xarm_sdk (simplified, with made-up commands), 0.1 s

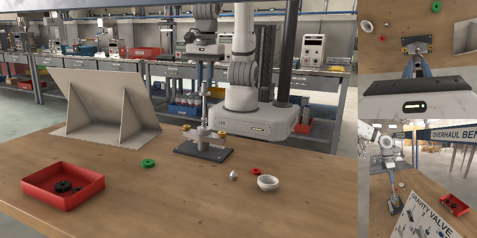R 458 15 239, 0 0 -100, 1 -100 0, 22. Base. Camera 1275 421 420, -81 -50 -31, -52 85 -1
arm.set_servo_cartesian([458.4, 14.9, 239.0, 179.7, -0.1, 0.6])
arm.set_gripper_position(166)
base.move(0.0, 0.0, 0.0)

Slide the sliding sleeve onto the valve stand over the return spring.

arm.set_servo_cartesian([457.9, 15.0, 237.0, 179.8, -0.2, 0.6])
arm.set_gripper_position(122)
base.move(0.2, 0.0, 0.0)
